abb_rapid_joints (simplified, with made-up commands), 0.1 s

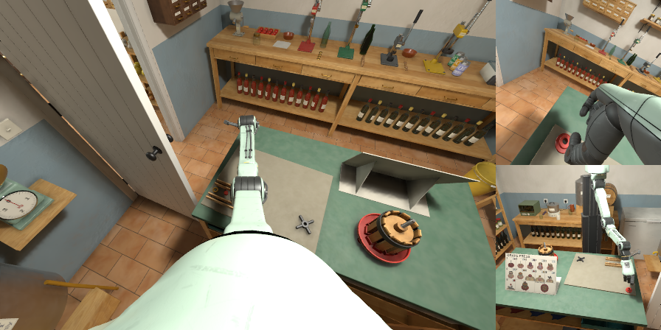R joints -2 43 49 -5 -54 28, 867 41 120, 8 19 -98, 94 -35 0, 23, tips 22 27 129, 22 86 130, 8 52 90, -13 48 80. Torso joints 790. Base. Camera 104 2 891, 60 2 -80, 3 -100 0
MoveAbsJ [-1.9,43.3,48.9,-5.3,-53.7,27.9], v10, fine, tool0;
g_MoveTo 23.2;
Set_thumb [22.5,26.8,128.9];
Set_index [22.3,85.9,130.4];
Set_middle [7.8,52.4,89.7];
Set_ring [-13.2,48.4,79.7];
Set_torso [789.9];
Set_base [0.0,0.0,0.0];

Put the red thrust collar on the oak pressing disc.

MoveAbsJ [-1.9,43.3,49.9,-5.3,-54.8,27.8], v150, fine, tool0;
Set_thumb [22.5,27.0,128.9];
Set_index [21.7,85.5,130.4];
Set_middle [8.2,52.3,89.4];
Set_ring [-13.2,48.4,79.8];
Set_torso [763.8];
Set_base [-0.1,0.0,0.0];
